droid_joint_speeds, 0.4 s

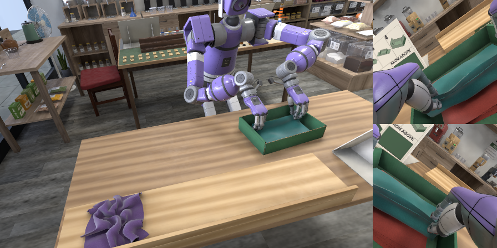R joints 61 20 -32 110 9 -87 36, 574 -102 54, 13 0 -99, 99 0 13, 0, tips 15 36 126, 22 51 126, 3 51 126, -13 47 121. L joints 112 38 -100 109 33 -70 87, 573 87 55, 13 0 -99, -99 0 -13, 0, tips 14 -37 125, 18 -52 126, 5 -50 126, -13 -47 122. Torso joints 380. Base. Camera 1267 -626 658, -79 22 -57, 31 95 -7

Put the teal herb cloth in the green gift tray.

[-0.07, 0.01, -0.01, 0.04, 0.01, -0.06, 0.01, 1.00, 0.000, 0.000, 0.000, 0.000, 0.000, 0.000, 0.000, 0.000, 0.000, 0.000, 0.000, 0.000, -0.05, 0.01, -0.01, 0.03, 0.03, -0.02, 0.01, 1.00, 0.000, 0.000, 0.000, 0.000, 0.000, 0.000, 0.000, 0.000, 0.000, 0.000, 0.000, 0.000, 0.000, 0.000, 0.000, 0.000]
